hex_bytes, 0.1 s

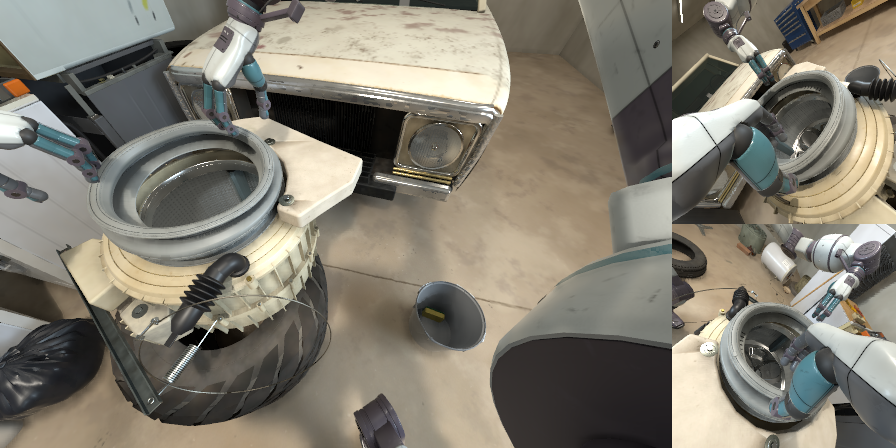R -205 255 511, -1 99 14, -73 9 -67, 62, tips 22 17 154, 30 100 155, 6 99 155. L -504 276 315, -1 99 14, -79 8 -61, 62, tips 21 -17 153, 30 -99 154, 6 -99 155. Head -32 52. Camera 1221, 0 78 62, 100 0 0

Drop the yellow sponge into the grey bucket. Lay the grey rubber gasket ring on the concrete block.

8007FF8008008008007A28008008008008008008008008007FB80B80B8008008007B0800800800800800800800800800800800
